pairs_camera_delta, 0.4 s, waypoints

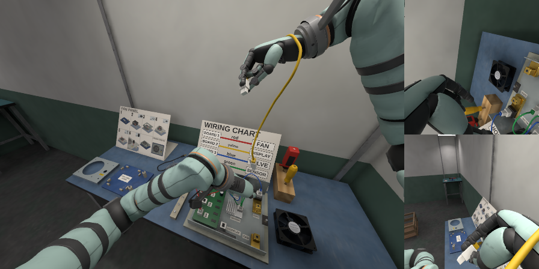R 84 -104 271, -59 80 6, -57 -47 68, 0, tips -2 35 100, 16 39 103, 5 38 53. L 119 170 417, 21 37 90, -93 -20 30, 34, tips 13 -7 105, 13 -71 105, 5 -37 63. Base. Camera 643, 0 -82 -57

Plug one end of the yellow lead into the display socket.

R: position x=+5 y=+7 z=+46 rotation rx=+0.1 ry=+0.1 rz=+0.0 thumb thumb_x=+17 thumb_y=+22 thumb_z=-8 index index_x=+3 index_y=-17 index_z=-10 middle middle_x=+0 middle_y=+0 middle_z=+0 | L: position x=+0 y=+0 z=+0 grip=+1 thumb thumb_x=+0 thumb_y=+0 thumb_z=+0 index index_x=+0 index_y=+0 index_z=+0 middle middle_x=+0 middle_y=+0 middle_z=+0 | base forward=+0 left=+0 turn_left=+0.0
